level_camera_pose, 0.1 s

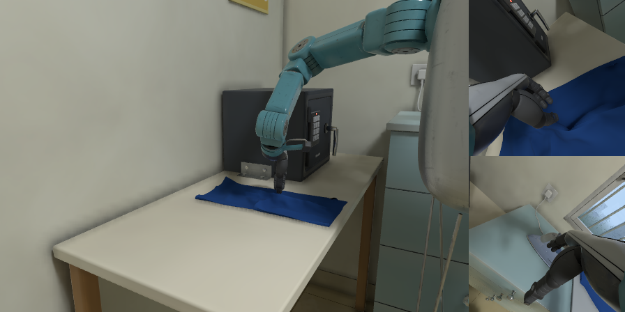R 677 -34 947, 0 100 0, 51 1 86, 96, tips 15 -12 123, 21 106 124, 4 106 125. L 128 306 917, 1 100 1, -18 1 -98, 22, tips 15 -29 125, 21 -65 126, 4 -66 125. Camera 1091, 0 23 97, 100 1 0
R669492487500600500551501586096t500500500i500500500m500500500 L532576479501600501482501402022t500500500i500500500m500500500

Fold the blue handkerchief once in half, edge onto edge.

L532579480500600500481500402022m500499500
